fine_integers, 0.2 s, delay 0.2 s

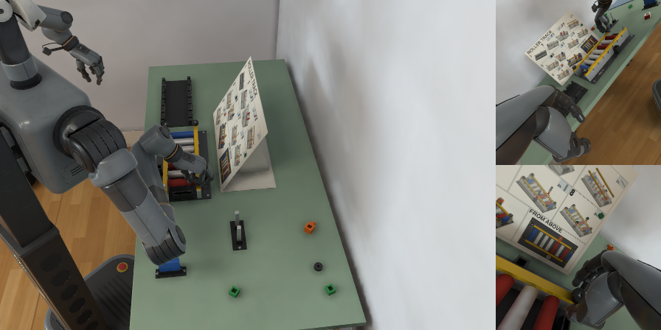R 375 -175 854, 0 0 -100, 63 -78 0, 30, tips 16 24 123, 26 69 124, 6 71 124, -13 42 60. L 408 417 953, 1 -1 -100, -50 86 -1, 14, tips 17 -25 124, 25 -67 125, 6 -44 75, -13 -41 66. Base. Camera -231 -932 1932, 52 46 -72, 67 -74 1
37545,-17520,85445,29605,10410,0,3006,1594,2352,12342,2556,6924,12424,560,7093,12439,-1338,4165,5990,40819,41712,95307,-8170,30268,-137,1374,1682,-2546,12380,2536,-6744,12507,560,-4396,7452,-1316,-4071,6604,0,0,0

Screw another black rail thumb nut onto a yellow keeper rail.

38568,-18427,85518,29581,10471,7,3037,1686,2330,12345,2514,6984,12422,560,7091,12442,-1338,4073,6535,40819,41703,95315,-8171,30267,-133,1419,1668,-2510,12406,2528,-6751,12506,560,-4397,7463,-1335,-4069,6615,-3,-1,-6
